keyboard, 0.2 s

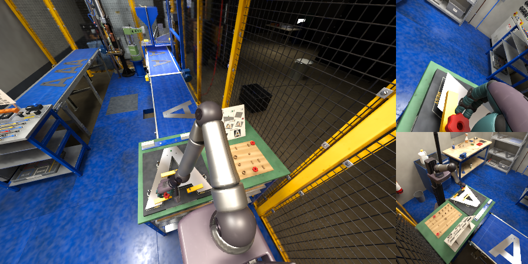R -187 834 275, 0 100 -1, -100 0 -8, 34, tips 15 22 124, 23 70 125, 6 71 125, -10 43 56, -22 42 51. Base. Camera 946, 0 72 69, 100 0 0

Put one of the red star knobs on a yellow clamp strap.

> d1 w3 q2 x15 thumb 1 6 -4 index 0 -3 -1 middle -1 -3 -1
